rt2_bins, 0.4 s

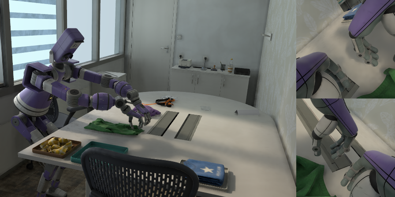R 737 -46 64, 9 5 -99, 84 53 10, 27, tips 15 26 125, 21 68 125, 4 67 126, -13 68 122. L 757 53 63, 10 -3 -99, -92 38 -10, 27, tips 15 -26 124, 21 -68 125, 4 -68 125, -12 -68 122. Base. Camera 1340 -1875 782, -27 93 -26, 95 29 6

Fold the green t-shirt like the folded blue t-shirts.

0 128 129 125 128 128 128 184 128 128 128 128 128 128 128 128 128 128 128 128 128 127 125 127 129 128 184 128 128 128 128 128 128 128 128 128 128 128 128 128 128 128
